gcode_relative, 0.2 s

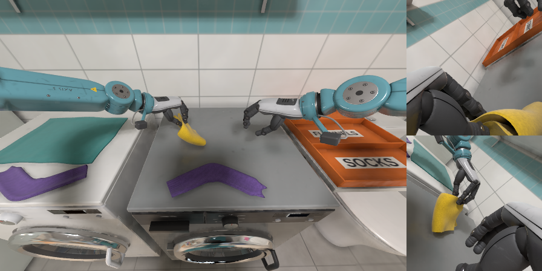R 547 -156 138, 28 26 -92, 51 78 37, 26, tips 15 26 124, 21 67 125, 4 68 125. L 640 77 103, 25 -33 -91, -54 73 -42, 5, tips 12 -32 125, 22 -50 126, 7 -53 126. Base. Head 0 40. Camera 209 0 394, 76 0 -65, 0 -100 0

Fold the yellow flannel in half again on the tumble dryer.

T1 G91 G1 X0.0 Y0.0 Z0.0 A0.0 B0.0 C0.0 S26.5
T2 G91 G1 X-3.9 Y5.8 Z-3.0 A-1.0 B-0.5 C0.0 S0.0
